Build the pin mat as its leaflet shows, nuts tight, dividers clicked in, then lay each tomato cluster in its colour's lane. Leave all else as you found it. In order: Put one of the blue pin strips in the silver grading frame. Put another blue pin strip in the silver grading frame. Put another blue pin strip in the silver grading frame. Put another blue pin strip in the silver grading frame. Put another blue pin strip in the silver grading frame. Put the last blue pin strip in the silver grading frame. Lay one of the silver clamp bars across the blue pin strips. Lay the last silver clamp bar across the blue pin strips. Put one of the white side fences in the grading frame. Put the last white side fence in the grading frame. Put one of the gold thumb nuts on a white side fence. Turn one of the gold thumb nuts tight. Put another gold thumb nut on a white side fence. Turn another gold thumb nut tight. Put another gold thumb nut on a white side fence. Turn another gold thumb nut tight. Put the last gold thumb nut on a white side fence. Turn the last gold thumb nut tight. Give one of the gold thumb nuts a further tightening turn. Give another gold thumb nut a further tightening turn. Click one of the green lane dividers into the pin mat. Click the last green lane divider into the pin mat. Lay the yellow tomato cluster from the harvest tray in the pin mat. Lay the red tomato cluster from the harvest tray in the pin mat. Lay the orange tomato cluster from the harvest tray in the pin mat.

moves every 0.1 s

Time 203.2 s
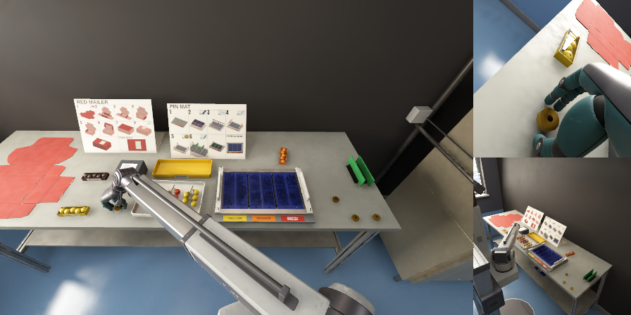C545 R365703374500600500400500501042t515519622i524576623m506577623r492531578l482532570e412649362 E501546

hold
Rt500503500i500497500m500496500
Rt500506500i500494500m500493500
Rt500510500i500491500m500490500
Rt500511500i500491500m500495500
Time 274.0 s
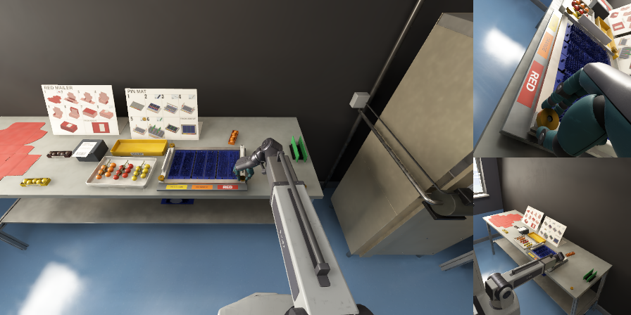C545 R508690405500600500402499519021t515530621i524565623m506565623r492529572l483529564e538637378 E501546

Rl502500505
hold
Rl502500505
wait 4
R501499500500515500500
R501499500500530500500
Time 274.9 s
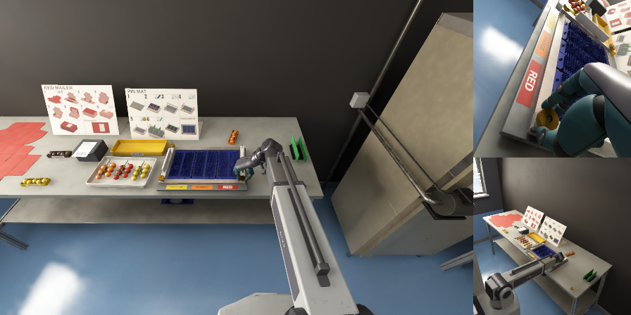C545 R508690405500600500404500528021t515530621i524565623m507565623r492529573l483528567e538637376 E501546

R501500500500535500500
R501500500500536500500
R501499500500537499500
R501499500500537499500
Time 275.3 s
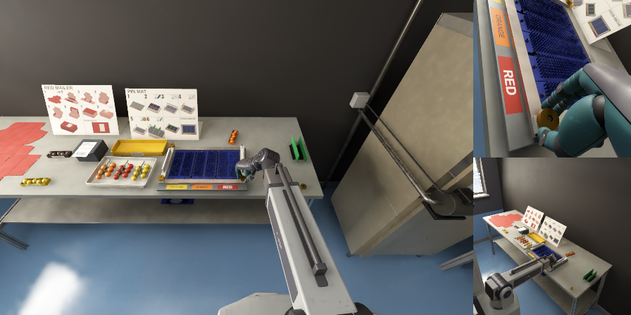C545 R508690405500600500432500573021t513530621i524565623m507566623r492529573l483528567e533637363 E501546

R501500500501536500500
R502500500501536500500
R502499500500536499500
R502499500500536499500
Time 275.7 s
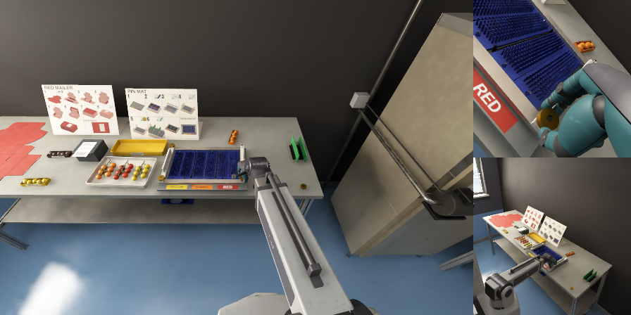C545 R508690405499600500473500596020t512530621i525565623m507566623r492529573l483528567e523636354 E501546

R502499501500536499500
R501499501500537499500
R501499500500537499500
R501499500500534499500
